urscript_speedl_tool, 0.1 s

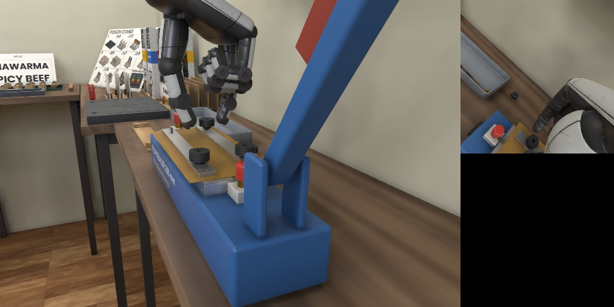R -36 100 507, 0 100 -1, 85 1 52, 18, tips 21 39 176, 22 95 178, 9 62 105, -14 57 94, -31 55 84. Base. Camera 205, 0 31 95, 100 0 0

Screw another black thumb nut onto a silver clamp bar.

speedl(in_tool([0.005, 0.001, -0.003, -0.01, 0.03, -1.08]), a=5)
rq_move(221)
set_thumb([0.000, 0.000, 0.000])
set_index([0.000, 0.000, 0.000])
set_middle([0.000, 0.000, 0.000])
set_ring([0.000, 0.000, 0.000])
set_little([0.000, 0.000, 0.000])
set_base([0.000, 0.000, 0.00])
